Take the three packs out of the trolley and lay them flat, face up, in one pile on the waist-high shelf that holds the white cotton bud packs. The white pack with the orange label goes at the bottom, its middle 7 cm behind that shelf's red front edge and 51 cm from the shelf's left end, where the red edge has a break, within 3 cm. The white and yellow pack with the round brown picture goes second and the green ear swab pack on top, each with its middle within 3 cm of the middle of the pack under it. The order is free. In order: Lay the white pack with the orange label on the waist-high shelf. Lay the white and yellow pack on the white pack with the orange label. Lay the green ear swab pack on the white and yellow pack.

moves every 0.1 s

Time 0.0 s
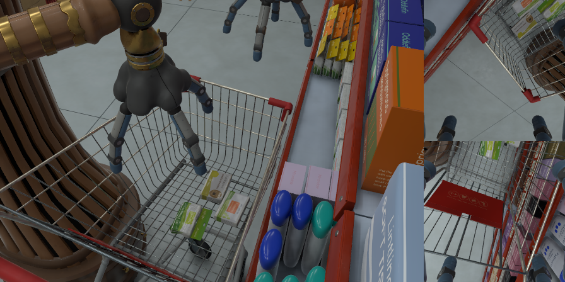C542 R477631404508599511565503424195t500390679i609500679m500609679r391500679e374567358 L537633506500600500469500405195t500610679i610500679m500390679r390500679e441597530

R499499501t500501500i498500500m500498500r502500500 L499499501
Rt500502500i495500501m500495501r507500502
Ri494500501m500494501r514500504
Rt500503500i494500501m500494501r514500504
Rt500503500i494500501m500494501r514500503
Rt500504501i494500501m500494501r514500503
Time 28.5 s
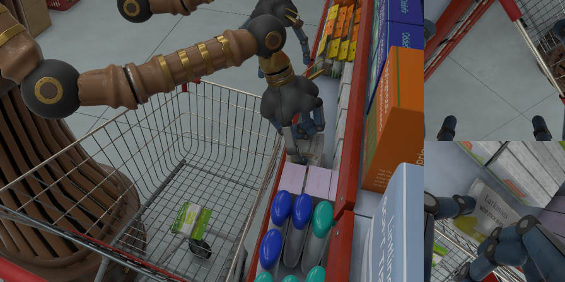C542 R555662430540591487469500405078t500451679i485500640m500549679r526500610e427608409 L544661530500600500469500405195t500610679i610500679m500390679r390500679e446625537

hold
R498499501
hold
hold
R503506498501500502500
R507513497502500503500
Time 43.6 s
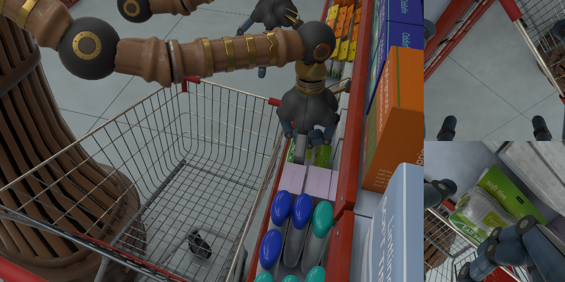C542 R555667430509600497468500405140t500420679i485500640m500580679r526500610e445591416 L544661530500600500469500405195t500610679i610500679m500390679r390500679e446625537

hold
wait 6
R497489501
R494478502
R488470504500500498500e492505487
R481470505499500495500e484514483
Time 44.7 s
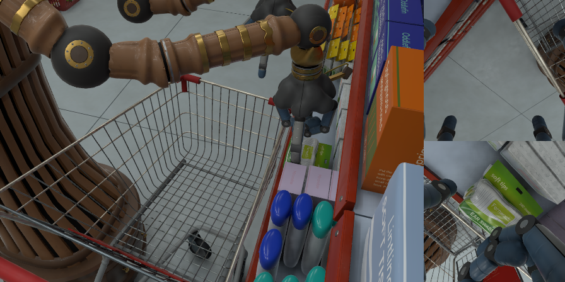C542 R552658431511599496468500405140t500420679i485500640m500580679r526500610e442593413 L544661530500600500469500405195t500610679i610500679m500390679r390500679e446625537

R476478506497500491500
R473486508496500489500
R470491509495500487500
R468492510494500484500
R466493512494500483500e451538501
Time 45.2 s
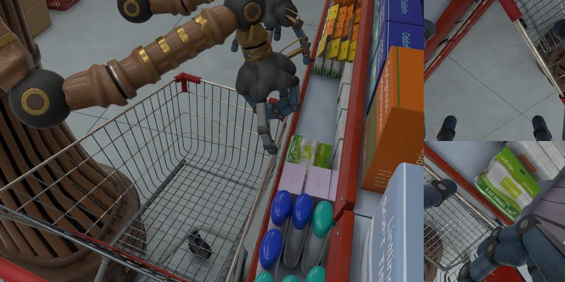C542 R537650435537592488469500405140t500420679i485500640m500580679r526500610e421612407 L544661530500600500469500405195t500610679i610500679m500390679r390500679e446625537

R465493512494500483500e449536506
R468494511494500483500e450533512
R471495510495500485500e454528516
R480496507496500490500
R491498504
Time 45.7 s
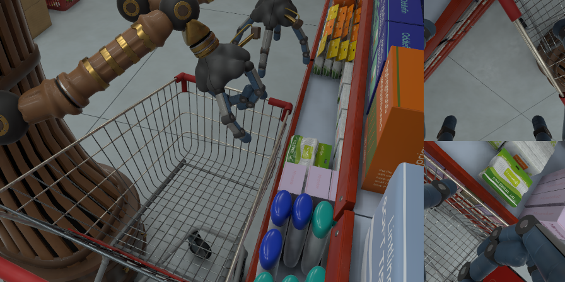C542 R524647440558579481469500405140t500420679i485500640m500580679r526500610e395629414 L544661530500600500469500405195t500610679i610500679m500390679r390500679e446625537

R498500501499501499500
hold
R499500500500500500500
hold
hold
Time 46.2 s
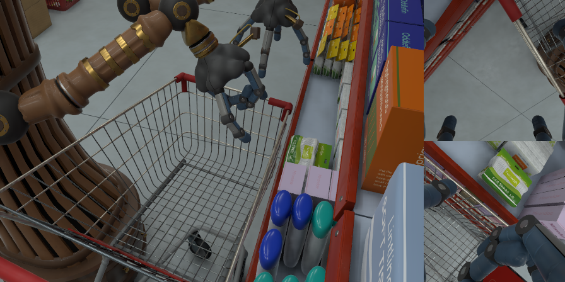C542 R524647440558579480468500405140t500420679i485500640m500580679r526500610e394629414 L544661530500600500469500405195t500610679i610500679m500390679r390500679e446625537

hold
hold
hold
hold
hold
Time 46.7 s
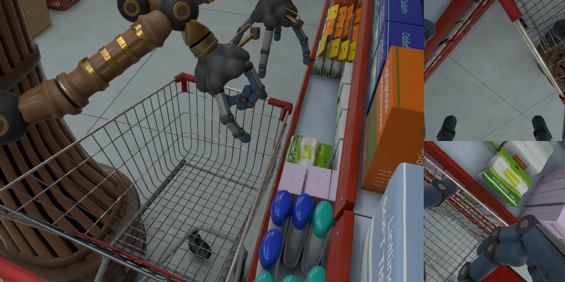C542 R524647440558579480468500405140t500420679i485500640m500580679r526500610e394629414 L544661530500600500469500405195t500610679i610500679m500390679r390500679e446625537

hold
hold
hold
hold
hold
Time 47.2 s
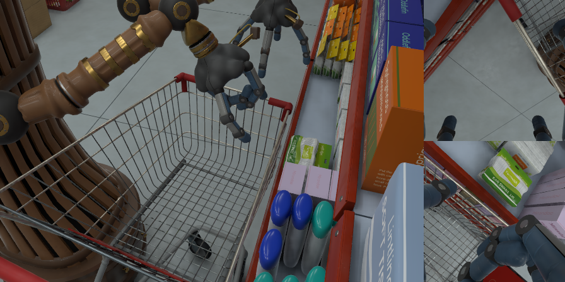C542 R524647440558579480468500405140t500420679i485500640m500580679r526500610e394629414 L544661530500600500469500405195t500610679i610500679m500390679r390500679e446625537

done
